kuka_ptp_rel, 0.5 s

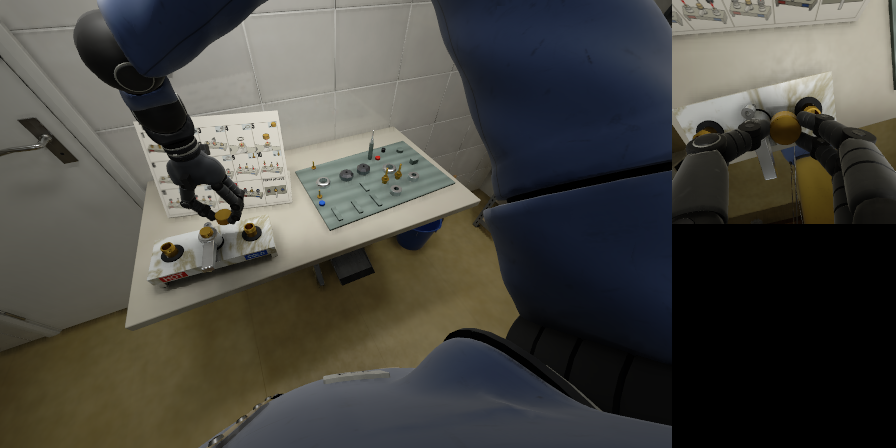R joints 125 4 -114 111 -59 26 -59, 600 147 152, -1 -3 -100, -24 -97 3, 31, tips 0 -28 176, 15 25 178, -15 26 178. Torso joints 580. Base. Camera 130 -23 592, 62 -18 -77, -28 -96 0

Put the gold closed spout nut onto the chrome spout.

PTP_REL {A1 0.10, A2 -4.17, A3 1.81, A4 -2.77, A5 0.01, A6 0.97, A7 -1.06}
GRIP(16.1)
